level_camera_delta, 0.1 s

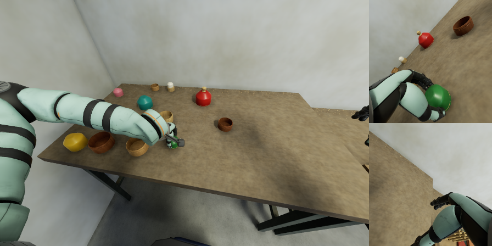R 423 235 203, -1 100 0, 56 0 83, 81, tips 13 -10 103, 18 89 104, 3 89 105. L -69 396 307, 0 100 0, -15 0 -99, 42, tips 13 -12 104, 20 -67 105, 6 -66 105. Base. Head 12 32. Camera 435, -3 70 72, 100 5 0

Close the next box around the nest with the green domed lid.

R500500500t500500500 L500470500500500500485t501482497i499508499m500509498 E500500
